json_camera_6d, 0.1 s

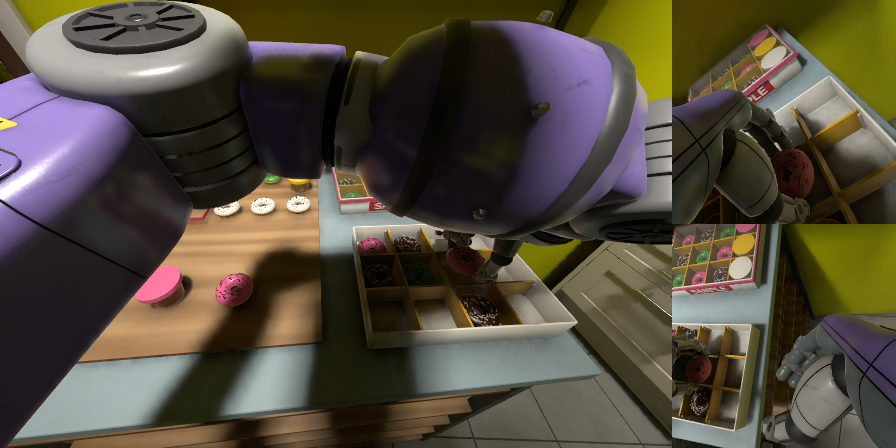R 420 -36 257, -65 76 5, -2 -8 100, 39, tips 15 20 124, 21 74 125, 4 74 125, -12 75 122. L 203 52 344, 1 76 65, 6 65 -76, 49, tips 15 -14 124, 24 -77 125, 6 -78 125, -10 -42 59. Base. Camera 320, 0 -76 -65
{"right": {"position": [0.420, -0.036, 0.257], "rotation": [-0.761, -0.645, -0.068, -0.020, -0.081, 0.996], "gripper": 0.039, "thumb": [0.015, 0.020, 0.124], "index": [0.021, 0.074, 0.125], "middle": [0.004, 0.074, 0.125], "ring": [-0.012, 0.075, 0.122]}, "left": {"position": [0.203, 0.052, 0.344], "rotation": [0.998, -0.044, 0.038, 0.057, 0.648, -0.760], "gripper": 0.049, "thumb": [0.015, -0.014, 0.124], "index": [0.024, -0.077, 0.125], "middle": [0.006, -0.078, 0.125], "ring": [-0.010, -0.042, 0.059]}, "base": [0.000, 0.000, 0.000]}

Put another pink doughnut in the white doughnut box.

{"right": {"position": [0.420, -0.036, 0.257], "rotation": [-0.761, -0.645, -0.068, -0.020, -0.081, 0.996], "gripper": 0.039, "thumb": [0.015, 0.020, 0.125], "index": [0.021, 0.074, 0.125], "middle": [0.004, 0.074, 0.125], "ring": [-0.012, 0.075, 0.122]}, "left": {"position": [0.203, 0.052, 0.344], "rotation": [0.998, -0.044, 0.038, 0.057, 0.647, -0.760], "gripper": 0.035, "thumb": [0.015, -0.019, 0.124], "index": [0.023, -0.075, 0.126], "middle": [0.006, -0.076, 0.124], "ring": [-0.010, -0.041, 0.060]}, "base": [0.000, 0.000, 0.000]}
